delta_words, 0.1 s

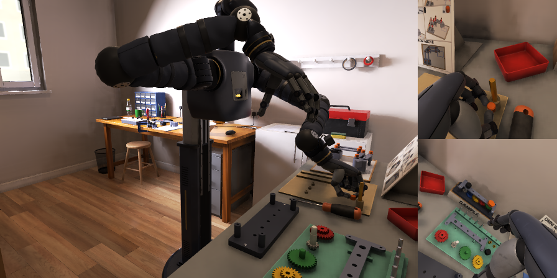R 171 74 574, 0 100 0, 81 0 -59, 96, tips 15 -12 123, 21 106 124, 4 106 125, -13 107 122, -28 104 102. L 437 356 727, 6 88 -46, -100 3 -8, 2, tips 18 -33 107, 19 -57 109, 6 -44 64, -10 -42 57, -21 -41 52. Base. Camera 388, 0 22 97, 100 0 0

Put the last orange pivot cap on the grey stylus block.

R right 0t500500500 L right 5 up 49 away 4 cw 1 close 2t500497498i501504498m500500502r500500502l500500502 B500500500
